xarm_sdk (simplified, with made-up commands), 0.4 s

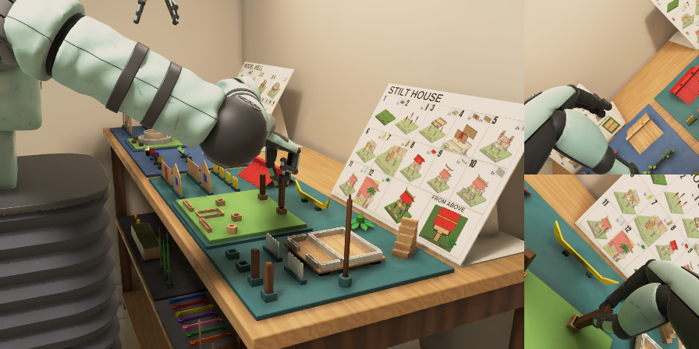R 513 -43 90, 1 -3 -100, 100 -8 1, 0, tips 13 28 104, 14 45 106, 5 38 52. L 375 417 410, 0 0 -100, -100 0 0, 81, tips 13 10 103, 18 -89 104, 3 -90 105. Base. Camera 77 -902 388, 40 87 -28, 91 -41 0
right.set_servo_cartesian([513.4, -42.6, 90.1, 179.2, 1.4, 85.4])
right.set_gripper_position(5)
right.move_thumb(12.9, 28.1, 104.5)
right.move_index(13.7, 44.7, 105.9)
right.move_middle(5.2, 37.7, 52.5)
left.set_servo_cartesian([375.2, 416.9, 410.1, 179.7, -0.1, -90.0])
left.set_gripper_position(850)
left.move_thumb(12.7, 10.3, 103.3)
left.move_index(17.8, -89.0, 104.3)
left.move_middle(3.4, -89.5, 105.3)
base.move(0.0, 0.0, 0.0)

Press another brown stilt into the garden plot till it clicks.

right.set_servo_cartesian([513.0, -42.2, 87.6, 178.1, 1.9, 86.8])
right.set_gripper_position(0)
right.move_thumb(15.2, 48.2, 96.7)
right.move_index(17.7, 24.6, 97.2)
right.move_middle(5.2, 37.7, 52.4)
left.set_servo_cartesian([375.4, 416.9, 410.0, 179.7, -0.1, -90.0])
base.move(0.0, 0.1, 0.0)
